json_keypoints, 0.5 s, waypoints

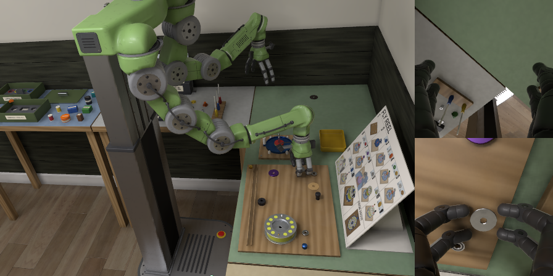R 532 24 6, 0 0 -100, -29 96 0, 33, tips 18 -24 131, 18 24 131, -18 25 131, -18 -24 131. L 333 485 179, 0 0 -100, 70 -71 0, 126, tips 18 74 147, 18 -74 147, -18 -74 147, -18 74 147. Base. Camera 538 -1178 1041, -24 78 -58, 97 21 -12
{"right": {"points": [532.5, 23.6, 125.9, 539.9, -1.4, 5.8, 524.6, 49.1, 6.0], "thumb": [18.3, -24.4, 130.7], "index": [18.4, 24.3, 130.9], "middle": [-18.4, 24.6, 130.8], "ring": [-18.4, -24.1, 130.7]}, "left": {"points": [332.5, 485.7, 298.8, 384.0, 433.4, 179.0, 281.3, 537.4, 178.6], "thumb": [18.4, 74.0, 146.6], "index": [18.4, -74.1, 146.5], "middle": [-18.4, -74.1, 146.5], "ring": [-18.4, 74.1, 146.5]}, "base": [0.0, 0.0, 0.000]}

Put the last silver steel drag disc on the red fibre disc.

{"right": {"points": [532.3, 23.1, 124.5, 537.4, 5.1, 4.5, 526.6, 41.0, 4.5], "thumb": [18.3, -17.1, 130.6], "index": [18.4, 15.4, 130.6], "middle": [-18.4, 15.8, 130.6], "ring": [-18.4, -15.2, 130.5]}, "left": {"points": [332.9, 485.7, 298.8, 384.2, 433.4, 178.9, 281.5, 537.4, 178.7]}, "base": [0.2, 0.1, 0.000]}
